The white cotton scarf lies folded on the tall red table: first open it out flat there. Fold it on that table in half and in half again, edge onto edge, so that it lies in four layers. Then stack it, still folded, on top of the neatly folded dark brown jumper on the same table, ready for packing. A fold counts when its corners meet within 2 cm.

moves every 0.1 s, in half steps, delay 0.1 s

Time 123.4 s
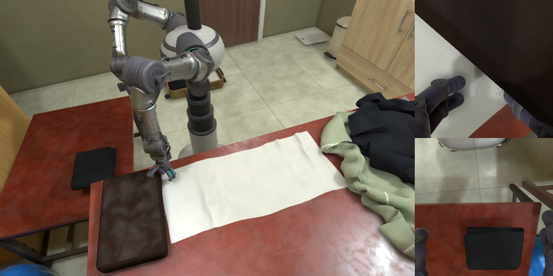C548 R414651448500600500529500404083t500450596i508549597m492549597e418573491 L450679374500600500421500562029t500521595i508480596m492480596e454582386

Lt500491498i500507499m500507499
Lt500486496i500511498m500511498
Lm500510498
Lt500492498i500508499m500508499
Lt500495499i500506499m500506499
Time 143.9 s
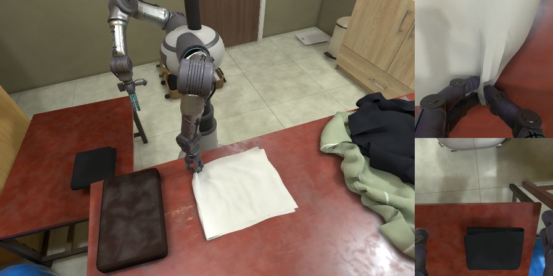C548 R414651448500600500529500404083t500450596i508549597m492549597e418573491 L476678378500600500404500471000t500503597i508492597m492494598e487581377

Lt500485492i500511495m500512495
hold
Lm500511495
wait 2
L500502500t500487493i500510496m500510496
L500500500t500497497i500503498m500502498
L500498500t500511499i500493499m500491499
L502490501t500507500i500499500m500498500
L508456503500502500500t500505500m500498500
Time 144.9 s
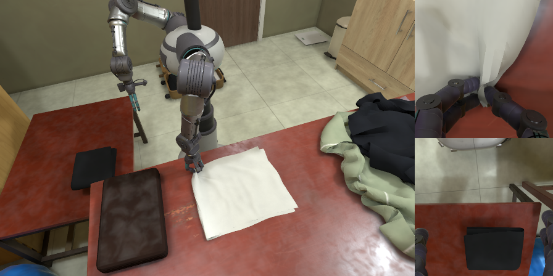C548 R414651448500600500529500404083t500450596i508549597m492549597e418573491 L476677378500600500404500471008t500509596i508490596m492490597e487580377

L515426505t500504500i500499500m500498500
L522444510500502500500t500506500i500495500m500494500
L529478513500504500500t500509500i500491500m500490500
L536496513t500511500i500489500m500489500
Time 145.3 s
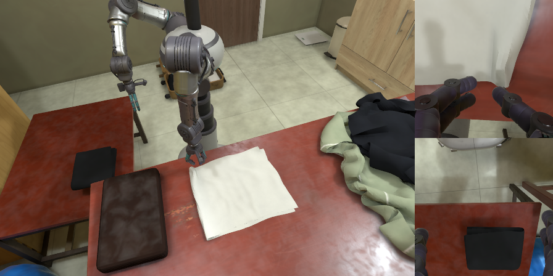C548 R414651448500600500529500404083t500450596i508549597m492549597e418573491 L480667380500600500404500473017t500515596i508486597m492486597e485569384

L536500513501504498500t500512500i500488500m500488500
L533498514501504498500t500512500i500488500m500488500e518498504
L532498511500504500500t500512500i500487500m500488500e507498505
L530500511500504500500t500512500i500487500m500488500e504498501
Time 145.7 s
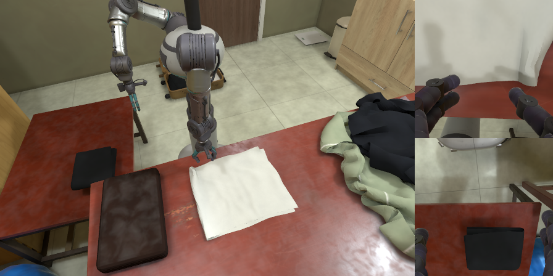C548 R414651448500600500529500404083t500450596i508549597m492549597e418573491 L488667382500600500403500476045t500529596i508473597m492473597e490568385

L529500513500504500500t500512500i500488500m500488500e503500499
L529500513t500512500i500488500m500488500e503502499
L528500512500504500500t500510499i500490499m500489499e503502499
L528500512e503502499
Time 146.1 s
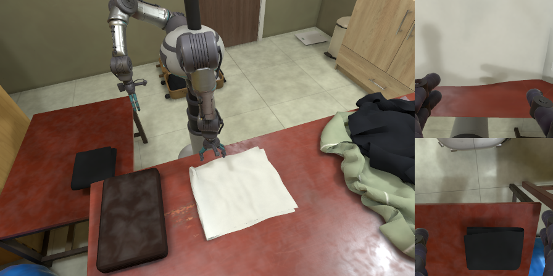C548 R414651448500600500529500404083t500450596i508549597m492549597e418573491 L494667385500600500402500478073t500543597i508458597m492458597e491568385

L528500510500504500500e504504499
L545502516500506500500i500498500e510508497
L573502528500508500500e518514491
L589502536500510500500e516526484
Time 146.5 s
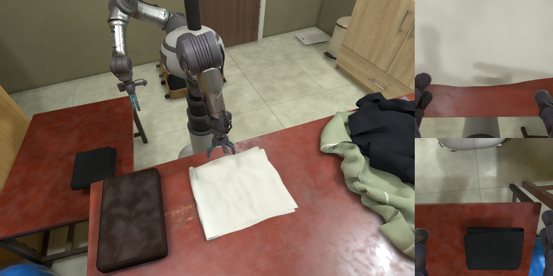C548 R414651448500600500529500404083t500450596i508549597m492549597e418573491 L505667388500600500402500482080t500546596i508454597m492455596e493570384

L595502538500512500500e507542473
L595502538502512501500e503562463
L595502536502512501500e508578460
L571500527500508500500e511564474
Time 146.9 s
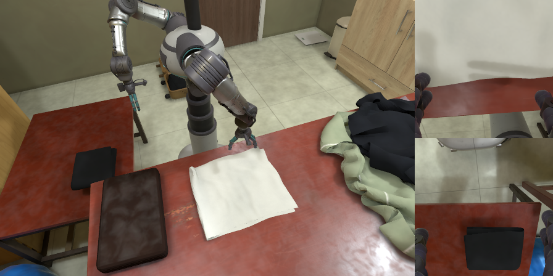C548 R414651448500600500529500404083t500450596i508549597m492549597e418573491 L525668396500600500400500490080t500546596i508454597m492455596e495582377

L531498513e506530489
L506500502
hold
hold
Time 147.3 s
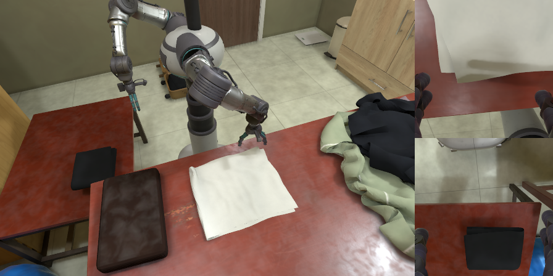C548 R414651448500600500529500404083t500450596i508549597m492549597e418573491 L529668398500600500400500492080t500546596i508454597m492455596e496587375

hold
L497518501500492500500t500501500i500499500m500499500
L496536501500484500500t500504500i500496500m500496500e507532492
L496544501500480500500e506542489
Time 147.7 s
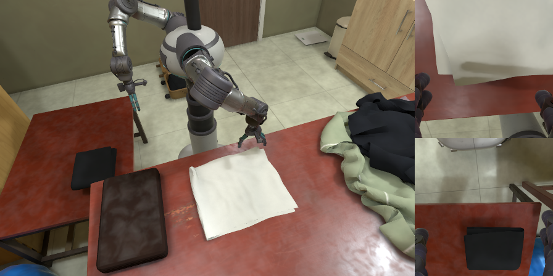C548 R414651448500600500529500404083t500450596i508549597m492549597e418573491 L529672398500600500401500486083t500547596i508453597m492453596e497590375

L497542503500482500500i500498500e509540493
L499532504500488500500
L499522502500494500500
L500512500
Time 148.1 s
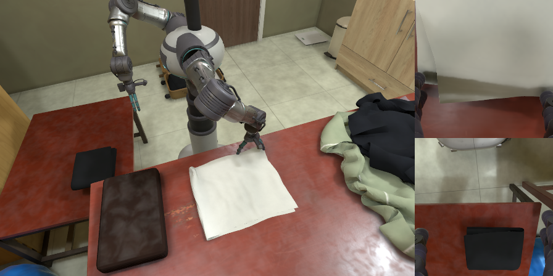C548 R414651448500600500529500404083t500450596i508549597m492549597e418573491 L528679398500600500403500477083t500550595i508451597m492451596e499596374

hold
Lt500499501m500500501
hold
Lt500497501i500503501m500502501
Lt500493503i500505502m500505502
L502504501t500488504i500508503m500509503
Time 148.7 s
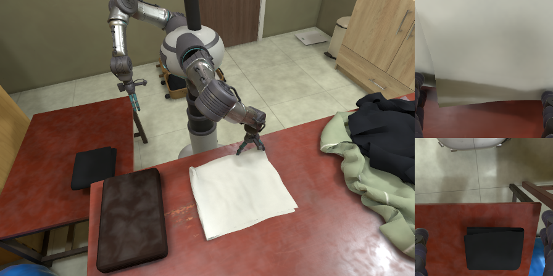C548 R414651448500600500529500404083t500450596i508549597m492549597e418573491 L528679398500600500403500476083t500551595i508450596m492451597e499596374

L504502499t500484505i500511504m500511503
L506504500t500485504
L506506502
L506506502i500508502
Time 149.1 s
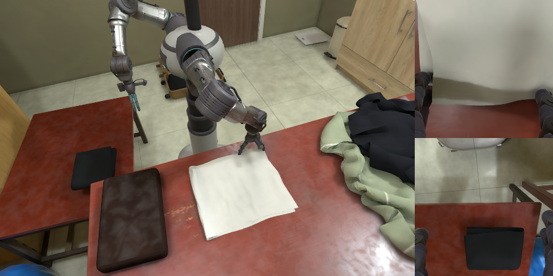C548 R414651448500600500529500404083t500450596i508549597m492549597e418573491 L529678399500600500403500476079t500546597i508455598m492457599e499596374

Lt500489502m500506501
L506508502
Li500507501m500505501
Lt500490502m500505501
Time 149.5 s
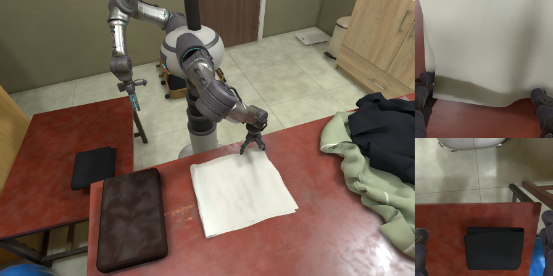C548 R414651448500600500529500404083t500450596i508549597m492549597e418573491 L530678399500600500403500476072t500543598i508458599m492460599e499597374

Lt500490501
Li500506501m500505500
Lt500490501i500507501
Lt500490501m500506500
L500504500t500490500i500508500m500506500
L500484500t500490500m500506500
L498460499t500491500i500508500m500505500
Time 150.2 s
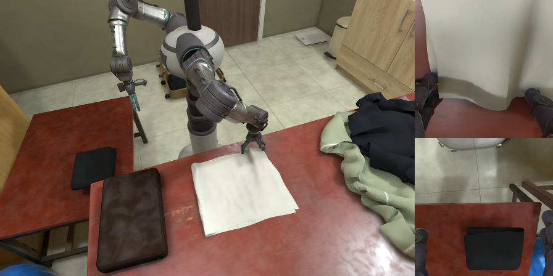C548 R414651448500600500529500404083t500450596i508549597m492549597e418573491 L530678399499600500403499476061t500536598i508462599m492464599e499597374

L485446495t500494499i500506499m500505499
L468448489t500495499i500505499m500504499
L442470479500498500500t500507498i500496498m500496498
L421490472t500505499i500497499m500497499
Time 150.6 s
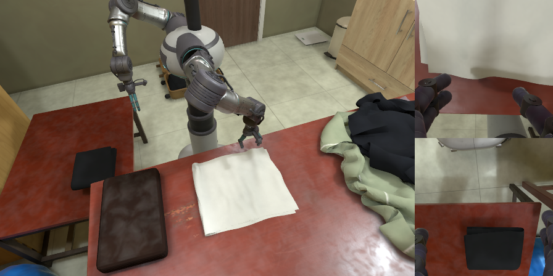C548 R414651448500600500529500404083t500450596i508549597m492549597e418573491 L523668396500600500403500476048t500529597i508469598m492469598e490585375

L411498469500498500500t500501499i500501499m500501499
L410500468500496500500t500495500i500504500m500504500
L409500470i500505500m500505500
L407500469500498500500t500496500i500505500m500505500
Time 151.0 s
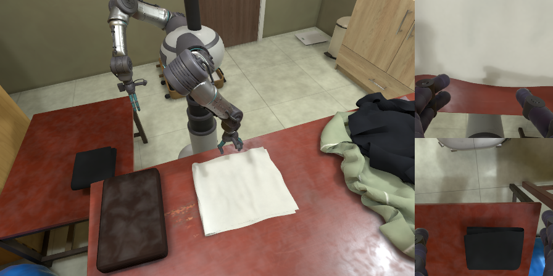C548 R414651448500600500529500404083t500450596i508549597m492549597e418573491 L504667389500600500403500474048t500529596i508470597m492470597e479575380

L410500468500498500500t500499500i500505500m500504500e481466525
L434500477500498500500t500499500i500503500m500503500e498476516
L472498490i500501500m500501500e504490506
Lt500494499i500504499m500504499
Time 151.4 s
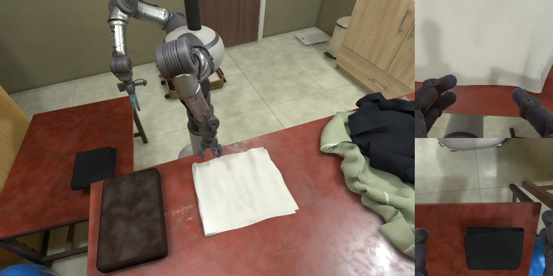C548 R414651448500600500529500404083t500450596i508549597m492549597e418573491 L490667385500600500404500473042t500528596i508474597m492474597e477570384

Lt500499500i500501500m500501500
L496500499t500499500i500501500m500501500
L461506490500510500500t500499500e482502502
L423516483500520500500t500494499i500504500m500504500e466508501
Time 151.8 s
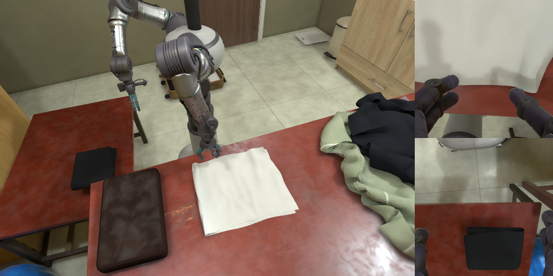C548 R415651448500600500529500404083t500450596i508549597m492549597e418573491 L487668384500600500403500476038t500525596i508476597m492475597e476570384

L426530487500518500500t500499500i500501500m500501500e458524492
L451540493499510502500t500498500i500502500m500502500e463540485
L478542496499504502500t500501500e474544482
L492536497e484540484
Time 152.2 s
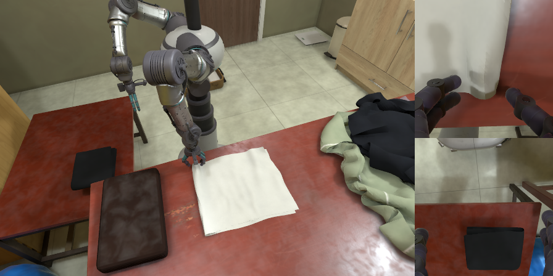C548 R414651448500600500529500404083t500450596i508549597m492549597e418573491 L475676382500600500401500484034t500523596i508478597m492477597e468578381

L500522500e493524489
hold
L500502500
hold
